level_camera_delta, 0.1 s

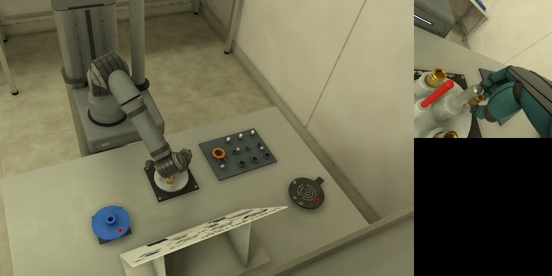R 39 1026 763, 9 99 12, 41 -15 90, 18, tips 11 25 104, 20 57 106, 5 53 105. Base. Camera 1085, 9 75 66, 99 -12 0

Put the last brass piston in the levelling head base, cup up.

R500500500500500500509t501496500i500502500m500507500 B500500500
